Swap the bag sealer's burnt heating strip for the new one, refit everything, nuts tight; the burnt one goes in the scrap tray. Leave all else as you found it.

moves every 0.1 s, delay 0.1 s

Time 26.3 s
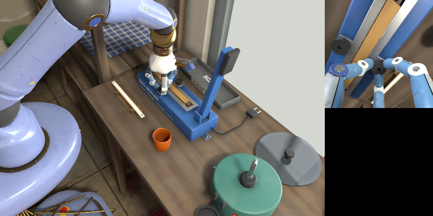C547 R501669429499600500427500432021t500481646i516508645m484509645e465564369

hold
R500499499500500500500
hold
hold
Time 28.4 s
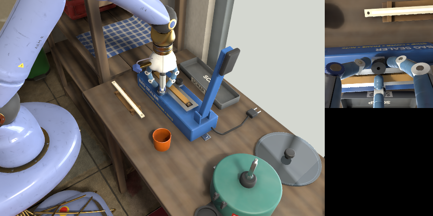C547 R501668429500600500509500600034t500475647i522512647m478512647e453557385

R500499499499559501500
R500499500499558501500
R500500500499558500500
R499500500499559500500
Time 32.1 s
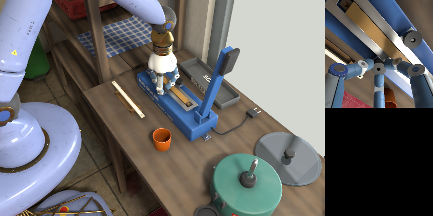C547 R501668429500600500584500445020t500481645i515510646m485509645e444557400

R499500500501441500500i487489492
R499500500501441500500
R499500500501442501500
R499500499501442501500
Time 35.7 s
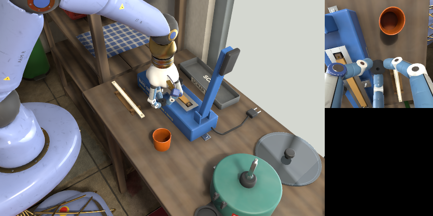C547 R501661402500600501403500525022t500480646i516508646m484509646e449551361

R500500450499553501500t500504499m502498499
R500500450499554501500
R500501450498554501500i497496498
R500506452498553501500
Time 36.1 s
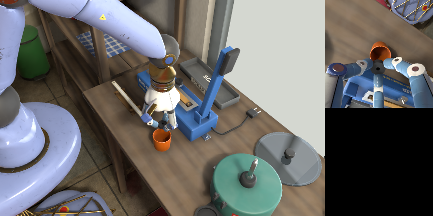C547 R501661379500600501453499588022t500480646i516509646m484509646e442547358

R500514457499553501500
R500528472499553501500
R500541488499553501500
R500543498499548500500
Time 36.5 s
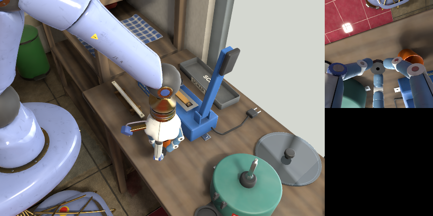C547 R501667361499600501532499595022t500480646i516508646m484509646e444548356

R499537500499539500500
R499527500499526500500
R500518501499513500500
R499511501500505499500
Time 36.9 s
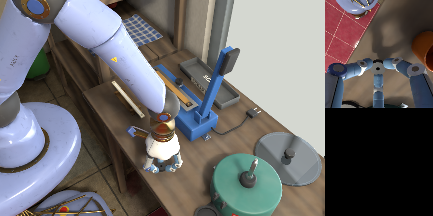C547 R501684361499600500580501560022t500480646i516508646m484509646e455555360

R499506500t500503499i498499499m501499500
R500502500
Rt500504499
Ri498498499
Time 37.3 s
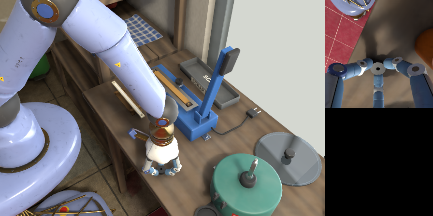C547 R501687361500600500582500557023t500480646i516509646m483509646e457557360

hold
Rt500503499
Rt500501500i499499500m500499500
R500499500t500499500i501500500m499500500
Rt500498500i501501500m499501500
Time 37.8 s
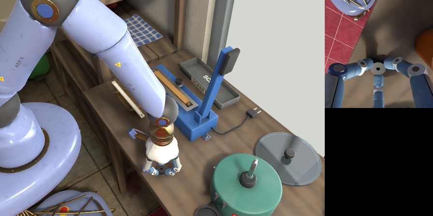C547 R501687361500600500582500557023t500479647i517509647m483509647e457557360

R500499500t500498500i502501500m498501500
Rt500498500i503501500m497502500
R500498500t500495500i506503500m494504500
R500491500500501500500t500494500i507504500m493504500
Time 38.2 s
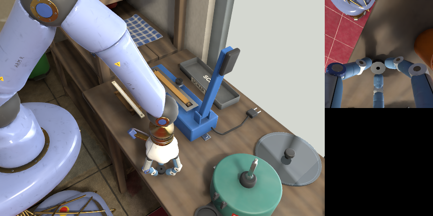C547 R501687361500600500582500557028t500477647i519510647m481510647e457556360

R500482500500504500500
R500476500500513501500m497502500
R500471500499523501500
R501463500499533501500
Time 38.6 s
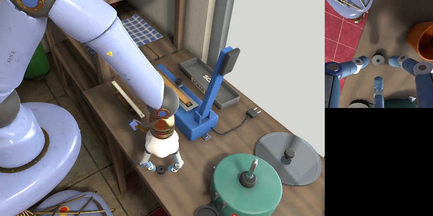C547 R501678361500600500590500544041t500471647i525514647m475514647e452553361

R501457502500541500500
R500460517500547500500
R500469534499550501500
R499483548499551502500
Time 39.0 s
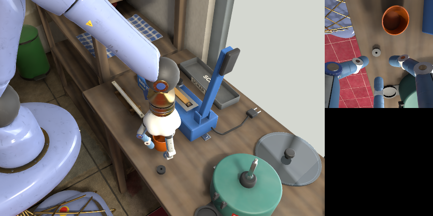C547 R501661366501600500598500481042t500471647i525514647m475514647e440546366

R498495555500552501500
R498500557500553500500
R499500558499553500500
R502500557500552500500
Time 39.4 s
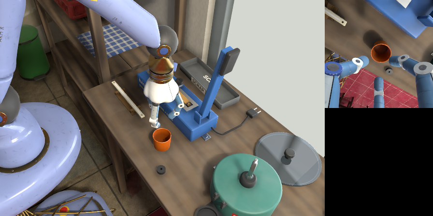C547 R500658390500600500555500417042t500471647i525514647m475514647e437546377

R507501557500552500500e507510528
R515501554500552500500
R521501553500553500500
R523501552500552500500
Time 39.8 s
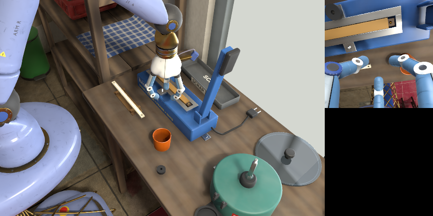C547 R505658415499600499480499402042t500471647i525514647m475514647e440551390

R523501550500550500500
R521504544500545499500
R517508536500538499500
R510513521500529499500
